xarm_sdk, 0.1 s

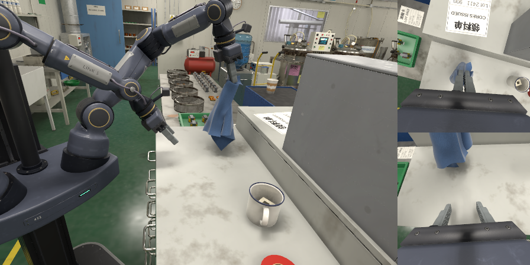R 321 329 92, 38 50 -78, 79 -62 -1, 60. L 442 512 291, 20 29 -94, 82 -57 0, 3. Camera 790 -213 456, -50 75 -43, 82 57 6
right.set_servo_cartesian([321.5, 329.1, 92.4, -179.3, -38.9, 51.6])
right.set_gripper_position(465)
left.set_servo_cartesian([442.0, 512.3, 291.3, 180.0, -20.5, 55.4])
left.set_gripper_position(23)

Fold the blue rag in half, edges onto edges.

right.set_servo_cartesian([332.8, 341.7, 103.8, -179.9, -50.3, 53.5])
left.set_servo_cartesian([444.3, 506.3, 308.1, 179.9, -21.8, 55.2])
left.set_gripper_position(44)
